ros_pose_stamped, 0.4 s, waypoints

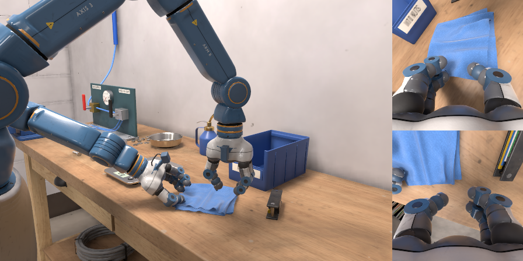R 243 -589 89, 0 0 -100, -31 -95 0, 29, tips 0 -26 116, 15 25 118, -15 26 118. L 329 -462 30, 15 -81 -57, -93 8 -35, 30, tips 0 27 116, 15 -25 118, -15 -25 117. Camera -481 -541 385, 97 4 -23, 4 -100 0
right_pose: {position: {x: 0.2430, y: -0.5892, z: 0.0892}, orientation: {x: 0.987, y: -0.158, z: -0.001, w: 0.001}}
right_gripper: {position: 0.0293}
right_thumb: {thumb_x: 0.0000, thumb_y: -0.0265, thumb_z: 0.1159}
right_index: {index_x: 0.0149, index_y: 0.0251, index_z: 0.1177}
right_middle: {middle_x: -0.0155, middle_y: 0.0257, middle_z: 0.1176}
left_pose: {position: {x: 0.3290, y: -0.4619, z: 0.0299}, orientation: {x: 0.540, y: -0.701, z: 0.413, w: 0.214}}
left_gripper: {position: 0.0299}
left_thumb: {thumb_x: 0.0000, thumb_y: 0.0270, thumb_z: 0.1162}
left_index: {index_x: 0.0152, index_y: -0.0254, index_z: 0.1179}
left_middle: {middle_x: -0.0148, middle_y: -0.0254, middle_z: 0.1170}

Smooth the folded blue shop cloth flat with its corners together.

right_pose: {position: {x: 0.2433, y: -0.5895, z: 0.0888}, orientation: {x: 0.987, y: -0.158, z: -0.002, w: 0.001}}
right_thumb: {thumb_x: 0.0000, thumb_y: -0.0272, thumb_z: 0.1159}
right_index: {index_x: 0.0150, index_y: 0.0244, index_z: 0.1176}
right_middle: {middle_x: -0.0154, middle_y: 0.0258, middle_z: 0.1176}
left_pose: {position: {x: 0.3283, y: -0.4591, z: 0.0399}, orientation: {x: 0.540, y: -0.702, z: 0.413, w: 0.212}}
left_gripper: {position: 0.0319}
left_thumb: {thumb_x: 0.0000, thumb_y: 0.0292, thumb_z: 0.1163}
left_index: {index_x: 0.0151, index_y: -0.0253, index_z: 0.1180}
left_middle: {middle_x: -0.0148, middle_y: -0.0253, middle_z: 0.1170}
